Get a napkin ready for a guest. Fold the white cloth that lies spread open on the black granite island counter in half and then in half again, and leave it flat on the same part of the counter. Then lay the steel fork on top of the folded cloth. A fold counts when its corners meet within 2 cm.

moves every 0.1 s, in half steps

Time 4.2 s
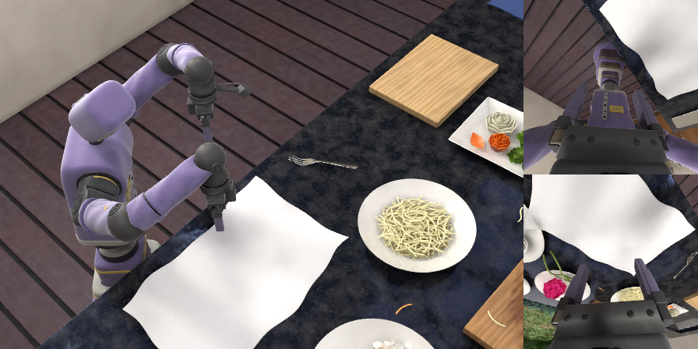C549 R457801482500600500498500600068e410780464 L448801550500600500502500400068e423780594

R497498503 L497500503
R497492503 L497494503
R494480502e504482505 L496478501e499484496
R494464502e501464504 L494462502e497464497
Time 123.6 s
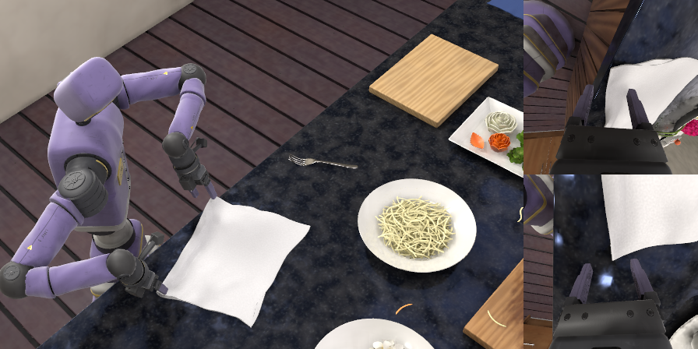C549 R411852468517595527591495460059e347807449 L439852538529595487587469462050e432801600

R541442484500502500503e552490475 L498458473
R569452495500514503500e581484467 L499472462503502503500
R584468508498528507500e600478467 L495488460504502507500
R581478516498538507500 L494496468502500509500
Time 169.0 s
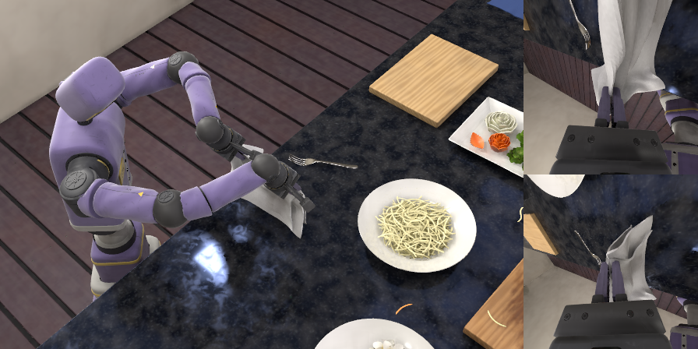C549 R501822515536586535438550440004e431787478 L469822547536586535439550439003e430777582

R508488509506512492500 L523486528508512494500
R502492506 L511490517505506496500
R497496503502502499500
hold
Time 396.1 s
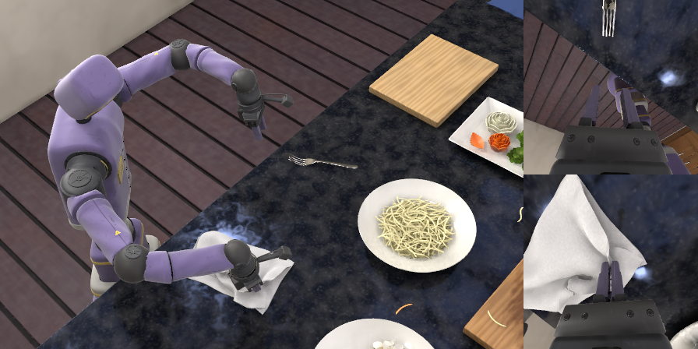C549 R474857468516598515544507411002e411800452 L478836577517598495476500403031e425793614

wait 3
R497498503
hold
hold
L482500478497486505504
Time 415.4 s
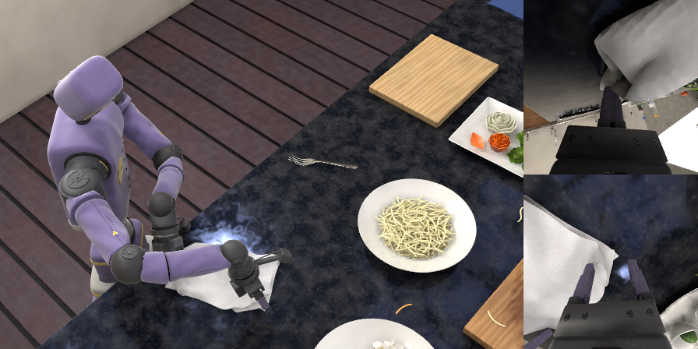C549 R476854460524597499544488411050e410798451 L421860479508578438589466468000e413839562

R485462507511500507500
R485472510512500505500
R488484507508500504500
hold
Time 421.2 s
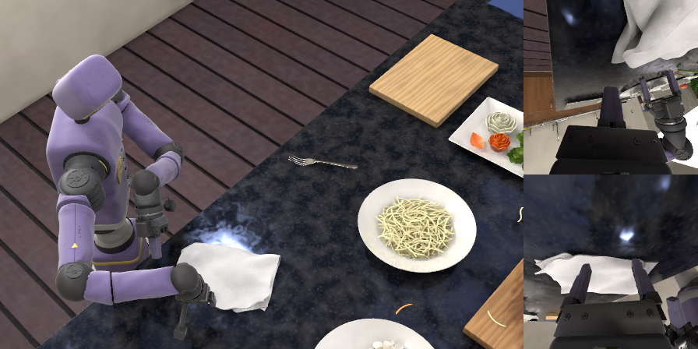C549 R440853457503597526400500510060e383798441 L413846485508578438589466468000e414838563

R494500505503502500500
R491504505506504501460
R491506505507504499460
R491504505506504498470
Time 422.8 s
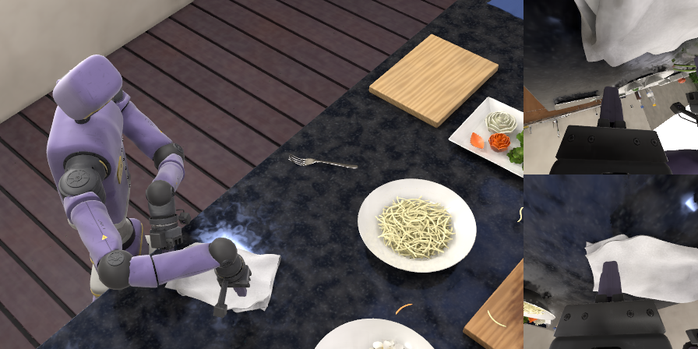C549 R468851461515599504402515513000e404798447 L423847475507574433587462468000e415835559

R557520518484504493500 L536508468491506495500
R538524508489502493500 L541512468492504496500
R517524496 L544518471492502496500
R508526488 L533524478493502498500
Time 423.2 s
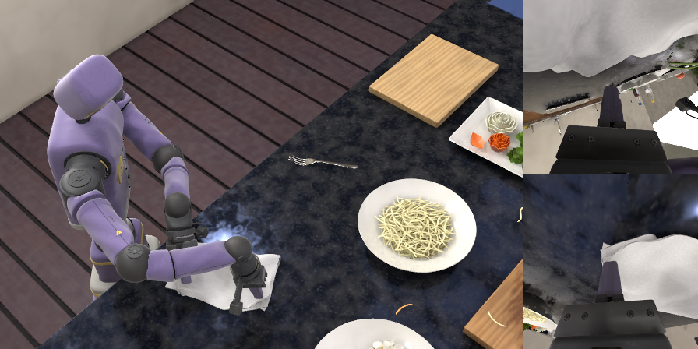C549 R476857462518598497403519513000e412800452 L433851468506569428585459467000e415832555

R505528488 L521528488
R502524490 L510528497e501496494
R501518494e510504510 L501524502e502498499
L495524504e501498502
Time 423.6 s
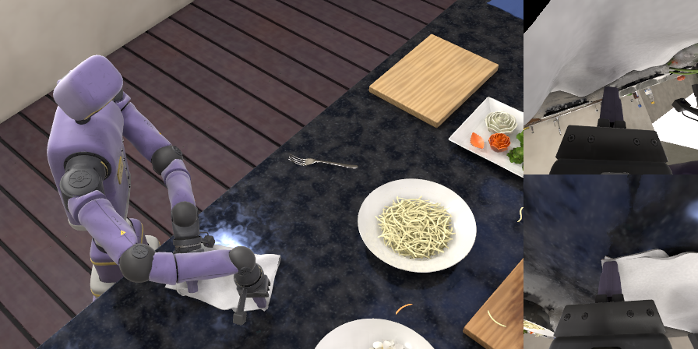C549 R477862459519598497403519513000e413802454 L435857466506569428585458468000e414832554

R497500503 L489524506e504498505
L481516508e502504509
L471506511
L465502514
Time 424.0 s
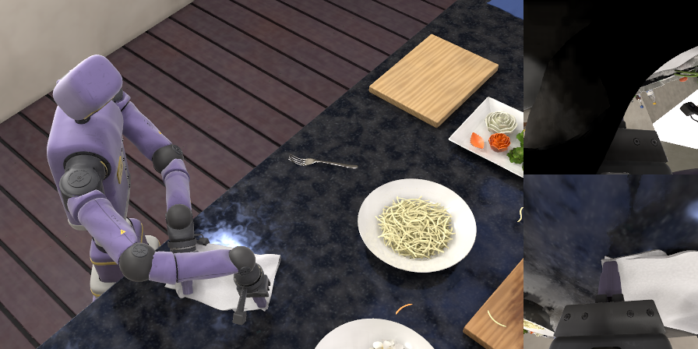C549 R477862459519598497403519513000e414801454 L431860468507569428585458468000e415834556

L465500514
L463500512
L466500512
L471498511
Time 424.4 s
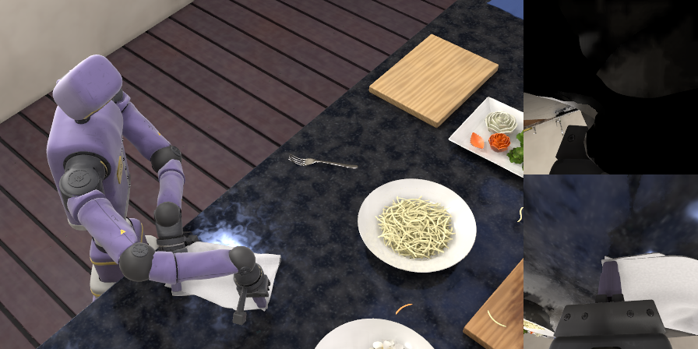C549 R477862459519598497403519513000e414802454 L424860470507569428585458468000e413837559

L475498510
L482498507
hold
hold
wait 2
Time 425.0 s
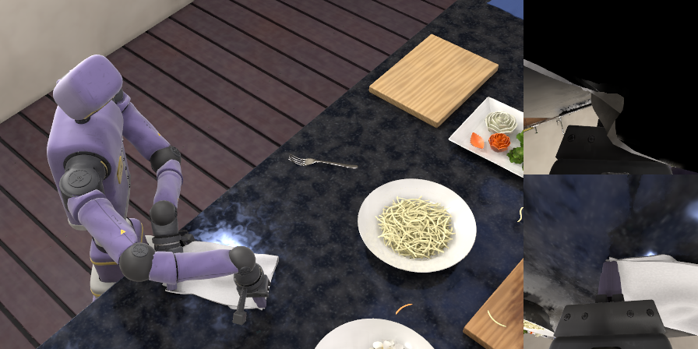C549 R477862459519598497403519513000e414802454 L422860471507569428585458468000e412839560

L499498511
L501498523501502502500
R497502503 L506498532504504502500
L507498536505504503500
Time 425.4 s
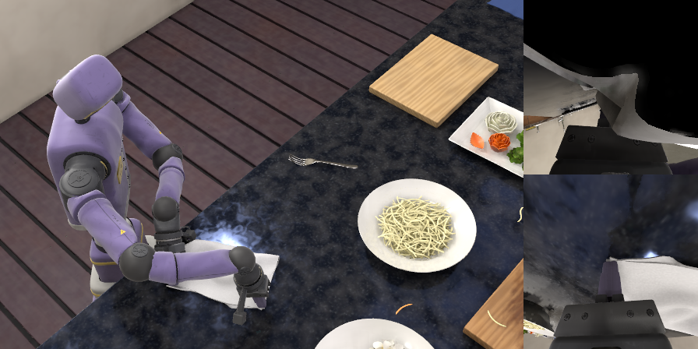C549 R477862459519598497403519513000e414802454 L423860475505570429585459466000e413839564

L508498538505504503500
L511498538504506502500
L512498537505508503500
L514498535507508502500
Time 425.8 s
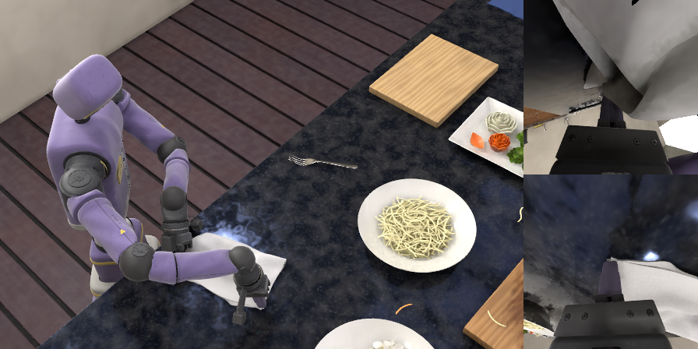C549 R477862460519598497403519513000e414802454 L425860483501572431584462461000e416839570

L515498534507508502500
L517500536507508502500
L518500534507508502500
L518500534507508502500
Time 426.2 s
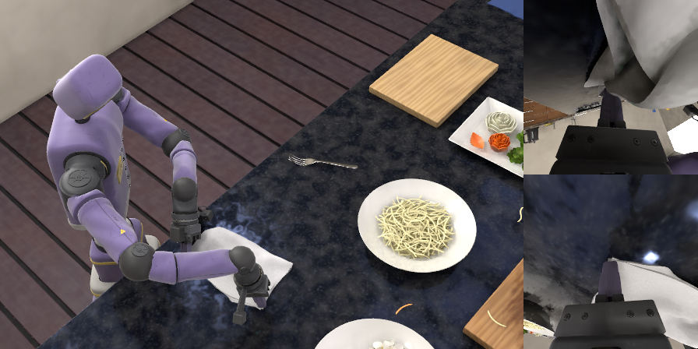C549 R477862460519598497403519513000e414802454 L430860490495576435582465454000e419837575

L515500534507508502500
L512500534507506502500
L510500531504506502500
L508500525503506500500
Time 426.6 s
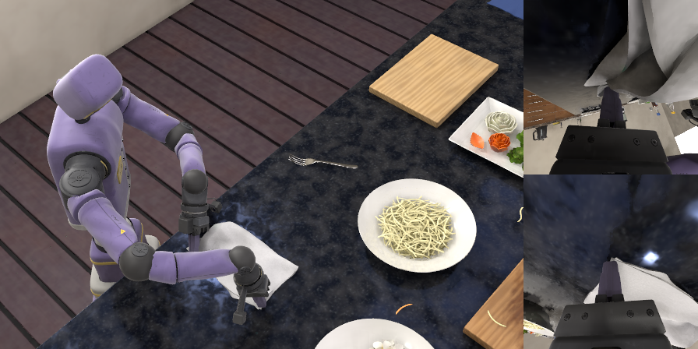C549 R477862460519598498403519513000e414802454 L433860497491578438580468448000e420835579

L503500516503502500500
hold
hold
R497486500 L495478504
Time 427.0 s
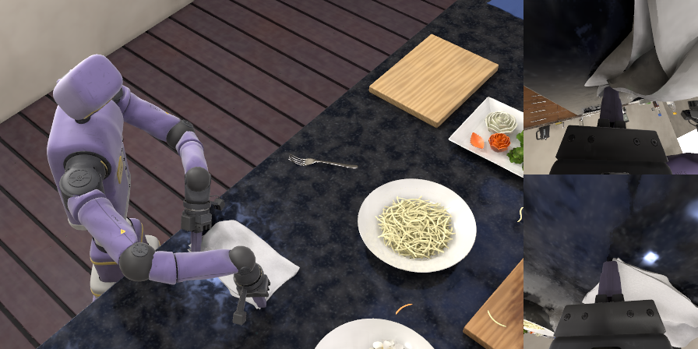C549 R477862460519598498403519513000e414802454 L434860499491579439579469447000e421835580

R497470500500500500515 L501456507503500500514
R495460504500500503500 L514448517508502504510
R492460506500500503529 L529448525516504507519
R488468507500500503500 L541460534525506508500
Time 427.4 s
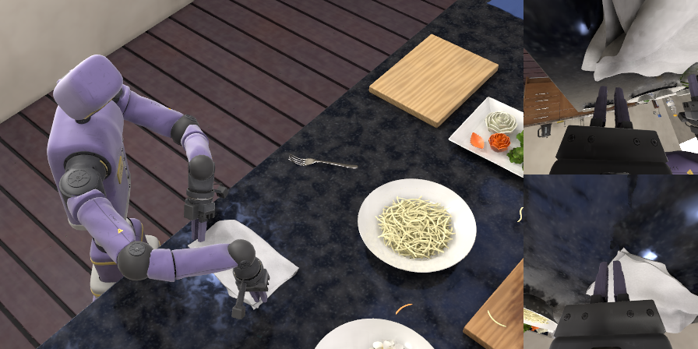C549 R477855460517598498402517513015e413799453 L438850502487582445579475444010e426828579

R485476504501500504531 L547474539528506508516
R484480506 L549486540526504510500
R484484506503498503514 L547496539526502510504
R484488506505498503500 L541502534522502508500
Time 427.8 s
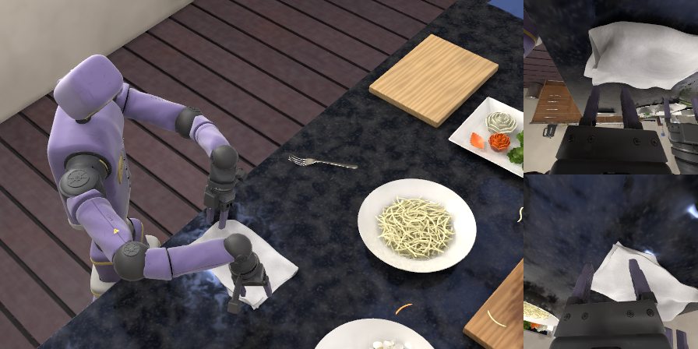C549 R474851460515599499402515513057e411797452 L450846510479591463578493438030e430817574

R485492504 L531504529517500504500
R490496503503500500500 L515502518510500502500
L502500509
hold
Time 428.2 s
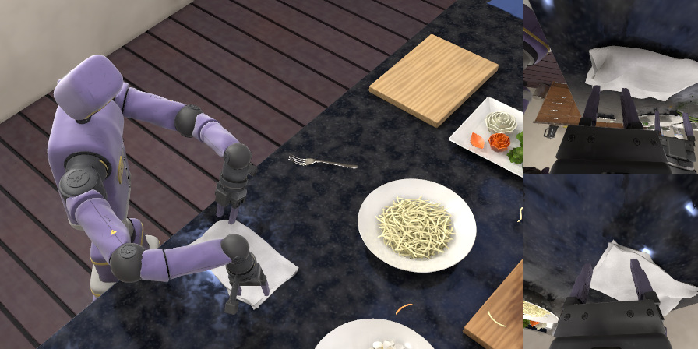C549 R472850461514599502402514513057e410797451 L454847514476593471578500437030e431814571

hold
hold
hold
L495500504
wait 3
R483492511500492497493 L495496504499518493496
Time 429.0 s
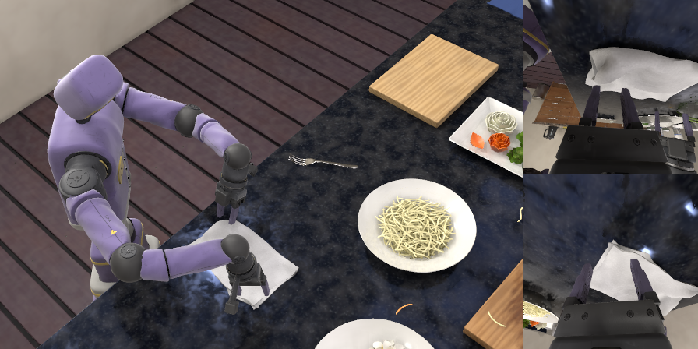C549 R472850461514599502402514512057e410797451 L454847514476593471577500436030e431814572

R468486521503482495484 L495492507497536484491
R456486529505476493500 L495490507496546480500
R451488535506472492490 L495490507497554477495
R449488539506468492500 L497492505494556477500
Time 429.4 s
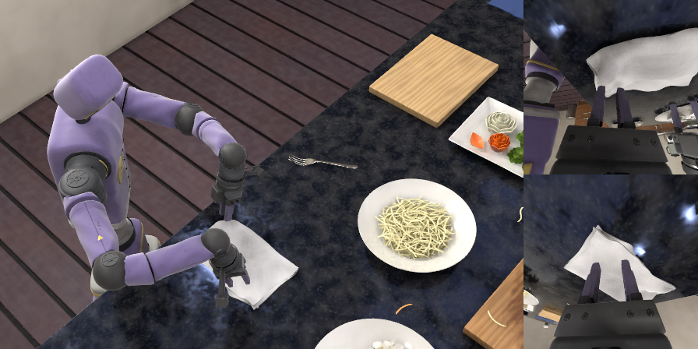C549 R463847467519598509402520494031e401797446 L454845515482596477546487412016e431812572

R450490544508466494490 L497494505492556478494
R449494548511466494500 L497496505491556479500e502490506
R447496552512464495495 L497496503489556480500
R447498552512462495500 L496498501485556482500
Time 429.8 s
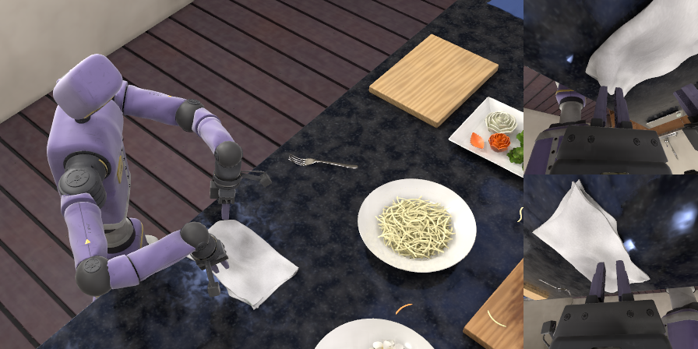C549 R452846478520596521408526470016e393797443 L454845515487596476502476403010e432811574

R450500552512460495495 L493500501483556483500
R451502554513458497500 L493500501482556484500
R452504555514456499497 L492500499479554487496
R450506559514456499500 L489504499479554487500
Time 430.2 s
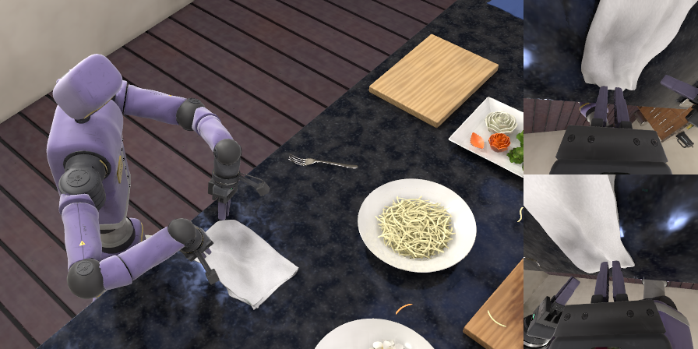C549 R442847489514593535423532445006e389797442 L453845514485593467459464416003e432813577

R448510566514458499495 L489506499479552487491
R447520575512468498500 L485510497484538490500
R452530576507480499500 L483514496491522495500
R464540561 L485516494496510498500
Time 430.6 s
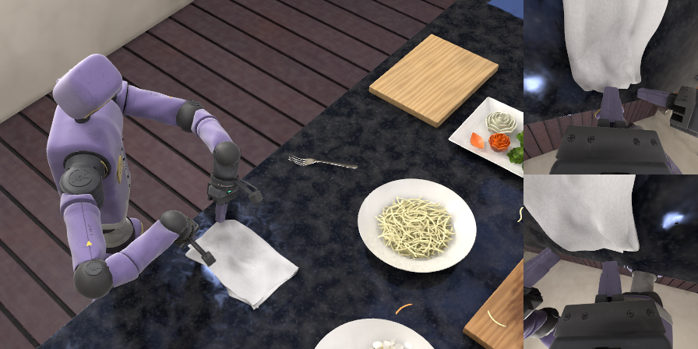C549 R432853505507590544436537433000e392799443 L450848513482591461437459434000e431817579

R481548539 L489516493
R489546522 L492512496
R495534509 L494508499500500500500
R498518504
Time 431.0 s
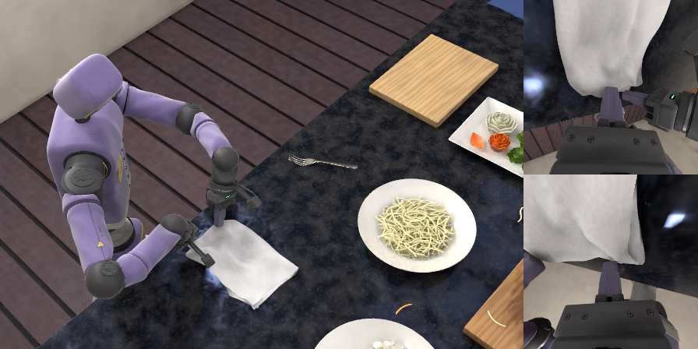C549 R431862508506590544436537433000e396803444 L449851512482591461437459434000e430818578

L497500503
hold
hold
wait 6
R497502503 L499506506
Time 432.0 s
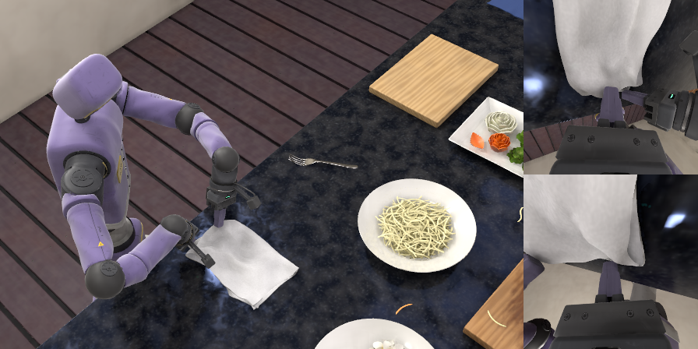C549 R431862508506590544436537433000e396803444 L449851512482590461437459434000e430818578

L502514509
L505518512
L507520515
L506520516
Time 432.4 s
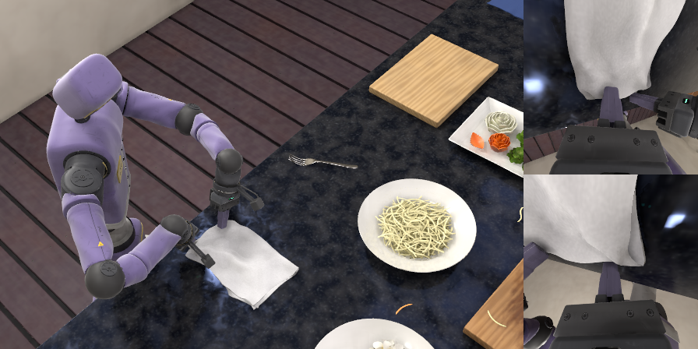C549 R431862508506590544436537433000e396803444 L451856514482590461437459434000e429820579

L507520515
L506520513
L505518512
L505514512
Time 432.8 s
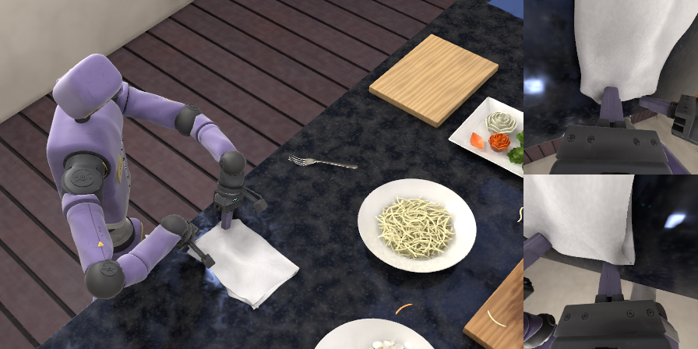C549 R431862508506590544436537433000e396803444 L453860517482590461437459434000e429822581

L502510512
hold
L498500504
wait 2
L498500507
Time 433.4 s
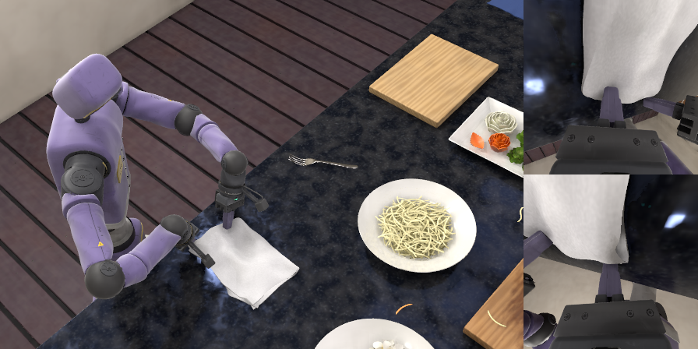C549 R431862508506590544436537433000e396803444 L454861518482590461437459434000e428822581

L499500511
L500500513
L499500511
L498500510
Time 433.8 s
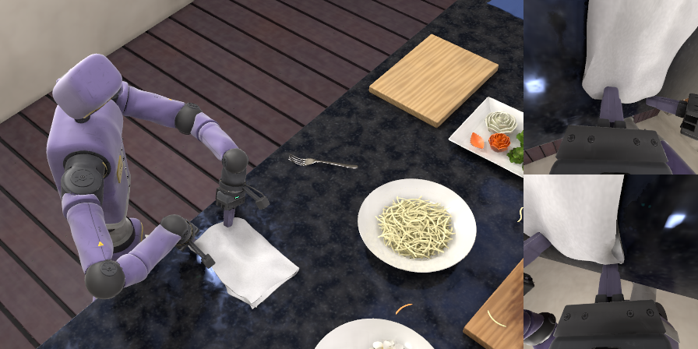C549 R431862508506590544436537433000e396803444 L454861520482590461437459434000e428823583

L498500510
hold
L497502503
hold
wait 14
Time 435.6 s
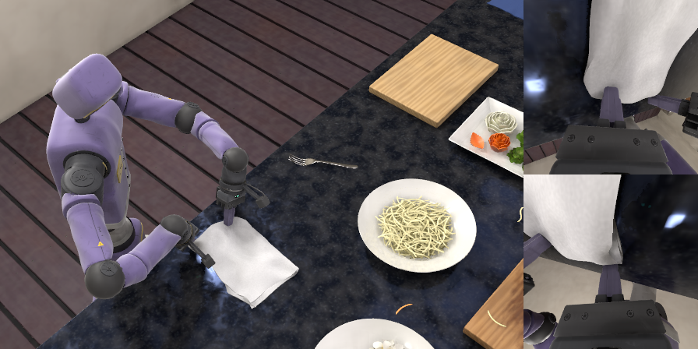C549 R431862508506590544436538433000e396803444 L454861520482590461437459434000e428823583

R496476501 L497478505
R496450495500500500514 L496454508500500500514
R504434473500500500508 L495444512499500498509
R515434449498500501517 L491446515499500498516e510474515
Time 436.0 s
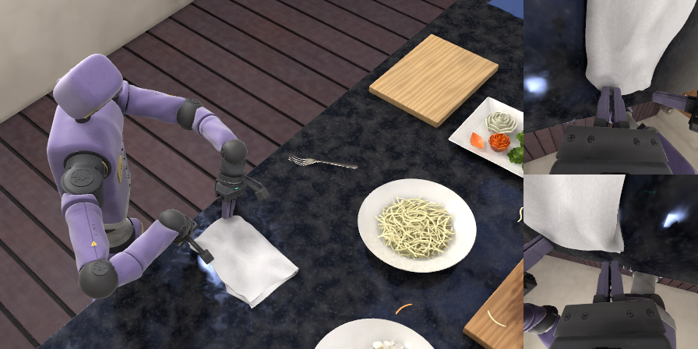C549 R431853505507590544436537433009e392800443 L454854522482590461437459434012e429820586

R534454428494508502500 L493456516502494496500
R551478417490516503520 L493468516506488492507
R559492420485522504500 L493480514510486490500
R563498425481528505512 L496486511511484488505
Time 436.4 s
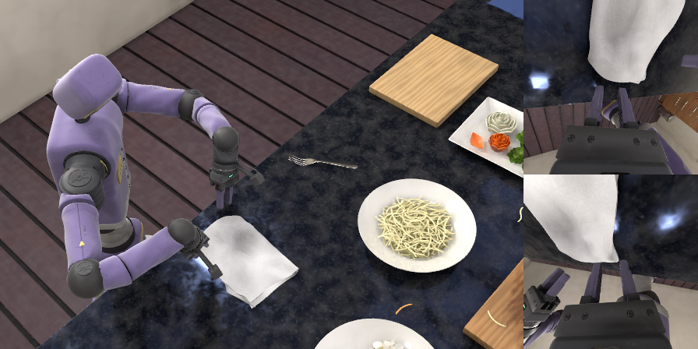C549 R442846488508592537428531438026e389798442 L453846525491593464440466428021e431816590

R567500427479528507500e543494511 L496490511510484487500
R569504427478526508510e554492515 L495494512510486487500
R568510431481522508500 L493496514508488488500
R561512439484518508506 L493496511508490491504
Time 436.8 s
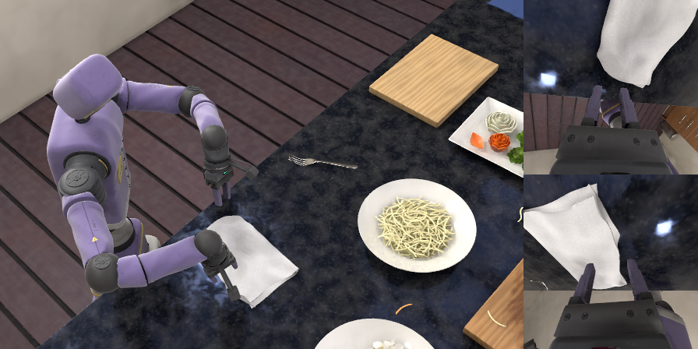C549 R457848472507597522415518450048e399797445 L452845527504596471446477419026e431815592

R549512452485514507500 L494496508505494493500
R539512465488512505500 L495498507503496495500
R520506483 L497498505503498497500
R503500495496502501500
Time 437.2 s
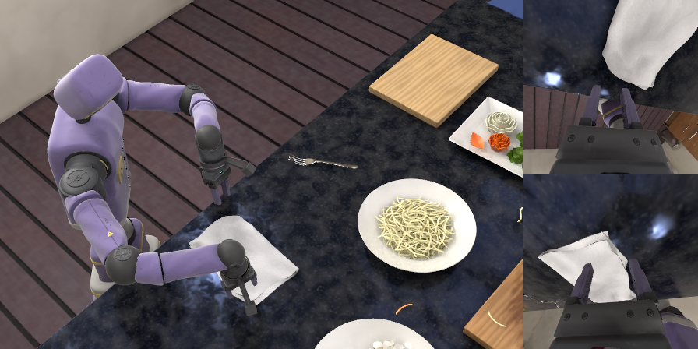C549 R466851464504599515411511456054e407797449 L452844528509596474448482416030e431814592

R497498500497500500500
hold
hold
L497498503
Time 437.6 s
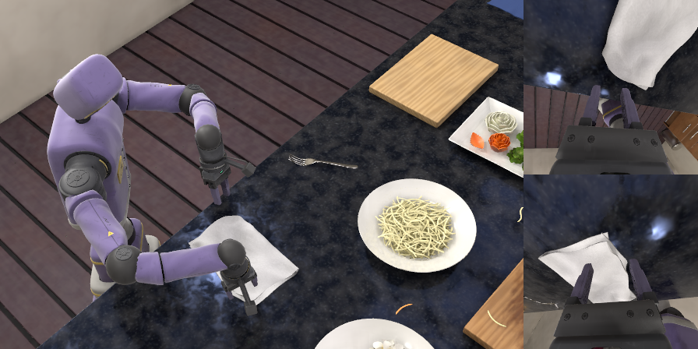C549 R466851463504599514411510456054e408797449 L452844528509596474448483416030e431814592

R497496503e508508504 Le505504496
Re507516502 Le507508496
Re507520502 Le508512494
Re507522502 Le509516492
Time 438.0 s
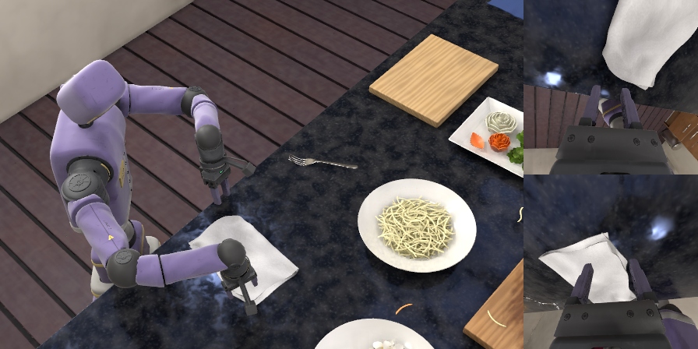C549 R466850463505599514411510456054e408800449 L452844528509596474448483416030e432816592

Re507526502 Le511518491
Re508530504 Le511518491
Re508528504 Le509516492
Re509524505 Le508516491
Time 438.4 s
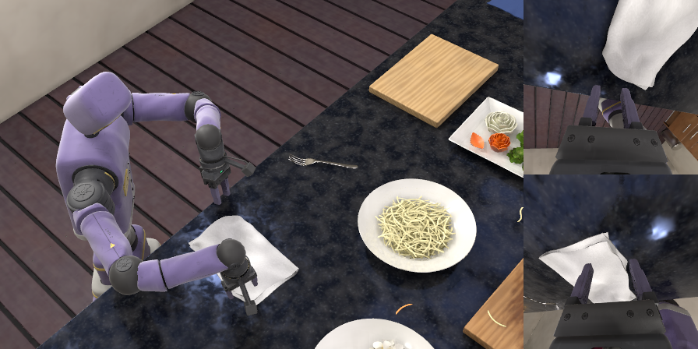C549 R466850463505599514411510456054e407806449 L452844528509596474448483416030e434820591

R497500503e509520505 Le508514491
Re511518504 L497500503
L497502503
hold
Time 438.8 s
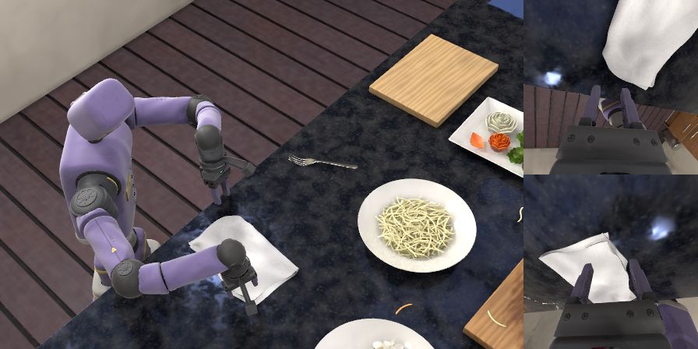C549 R466850463504599514411510456054e408810449 L452844528509596474448483416030e435822590

L497500503
hold
hold
R501500502494500499489 L514492514509522495500e504472499
R503500500489502499475 L531486529520544489504e504458502
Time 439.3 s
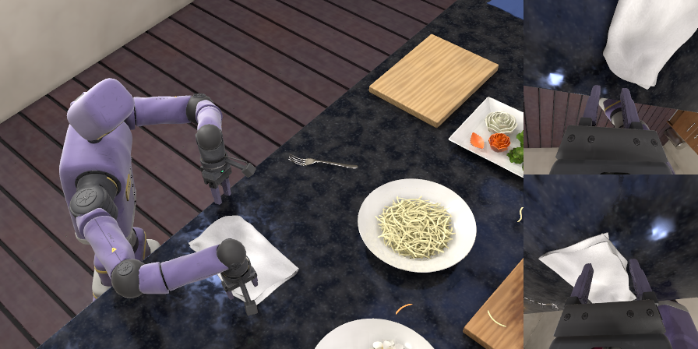C549 R466851463505599512411509455054e408810449 L453844529508597477442486420030e435819590

R501500502486502499500 L540484539524552485500e501456502
R501500502486502499468 L542484541526558484500e500456497
R501502502486502499500 L543484540527560483500e499464496
R501504502489500499482 L546486540527560483500
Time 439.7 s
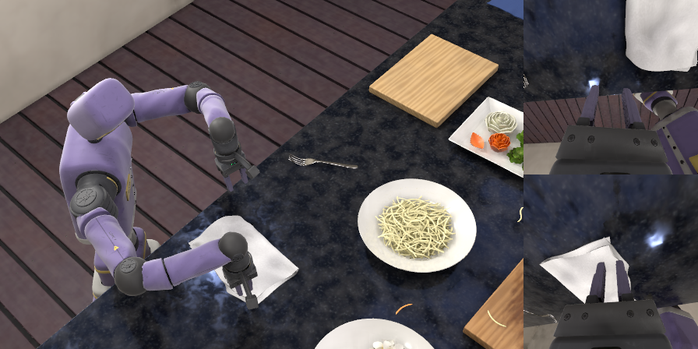C549 R467851463505600501410505456016e410809450 L464840537513599491413507451034e435810591

R501504502492500499500 L547490541528560484500
R501504502494500499500 L546494540528560484500
R501504502 L546496540527560483503
R500504503 L547498539529560481500
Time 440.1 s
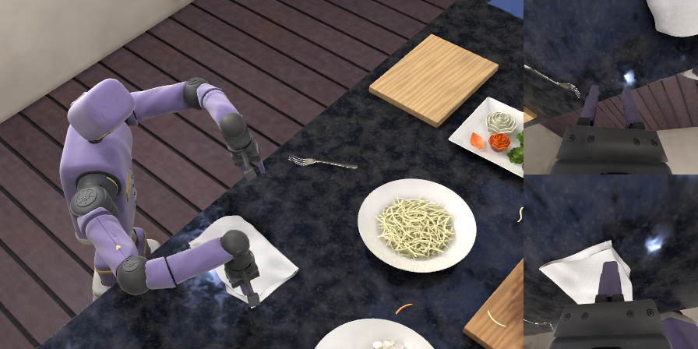C549 R468853463506600497410504456000e411809450 L475839546523597504403523499034e435807591

R500506503 L547500539529560481500
R500508503 L546502537527560483495
R500508503 L546502537527562483500
R501510502 L548502536527560483500
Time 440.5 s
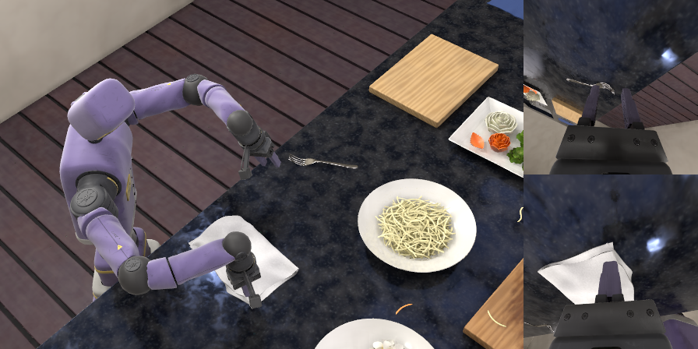C549 R469855463506600497410504456000e411810451 L486840554539592509418530548032e434807594

R498510501 L548504536527560483500
R497510500 L549506537527560483500
R498512501 L549508537527562483500
R498512501 L549514537527562483500
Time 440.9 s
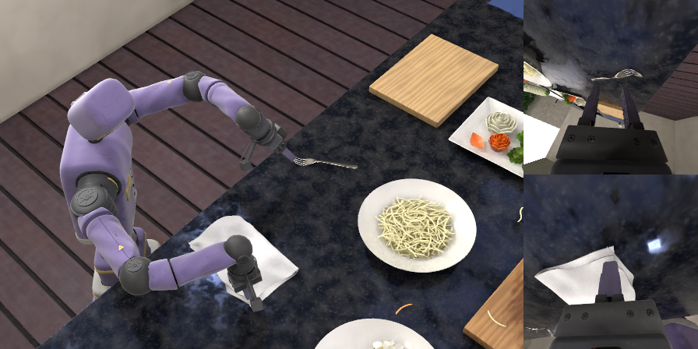C549 R470858463506600497410504456000e412811451 L498841561553584506453524585032e433808599

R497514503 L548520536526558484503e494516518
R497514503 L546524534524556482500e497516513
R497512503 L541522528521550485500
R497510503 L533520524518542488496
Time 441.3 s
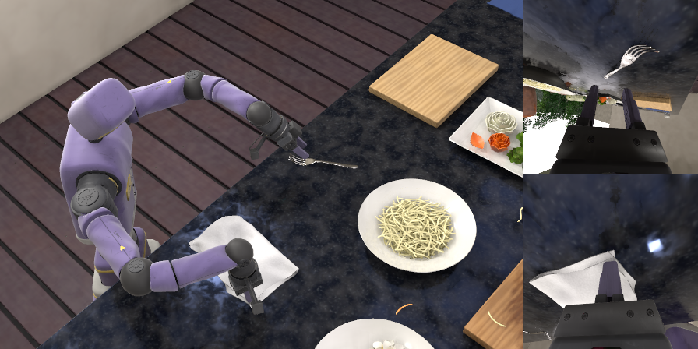C549 R470861463506600497410504456000e412812451 L509846568563577497494509599035e432811603

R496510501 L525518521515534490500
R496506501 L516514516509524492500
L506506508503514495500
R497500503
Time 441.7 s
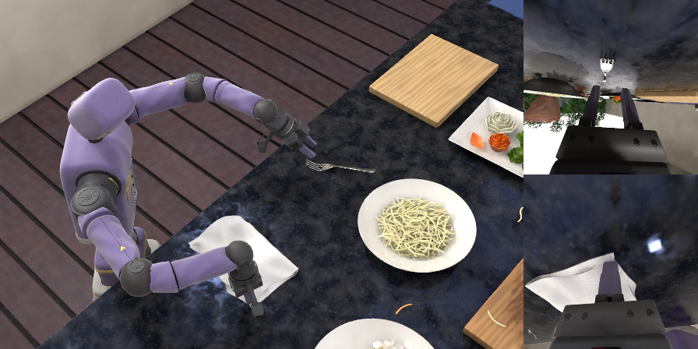C549 R470862463506600497410504456000e411812451 L514849572566574490514500599031e432814604

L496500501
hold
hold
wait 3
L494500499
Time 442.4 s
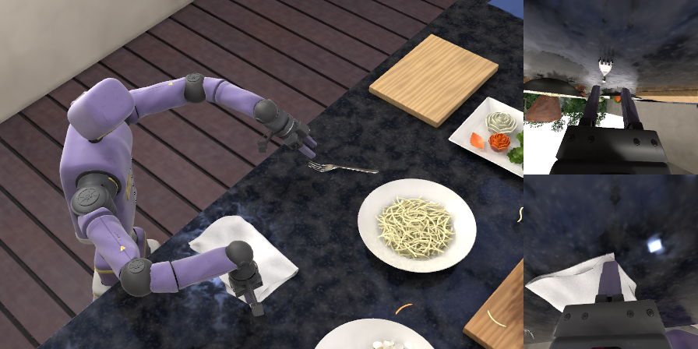C549 R470862463506600497410504456000e412812451 L514849572566574490514501599031e432814604

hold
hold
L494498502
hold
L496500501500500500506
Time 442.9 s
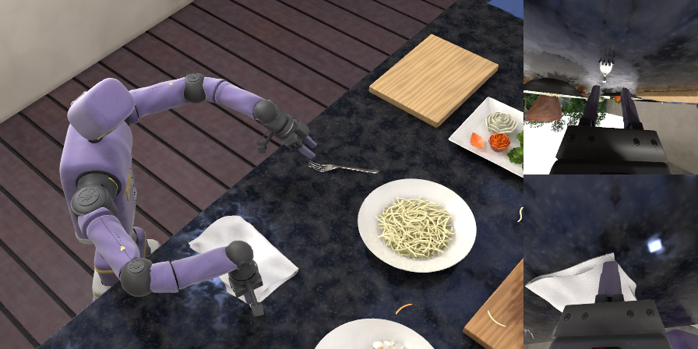C549 R470862463506600497410504456000e412812451 L514849571566574490514500599031e432814604

L502510493500500497500
L506520485501498494514
L509528485
L510534490499500496500
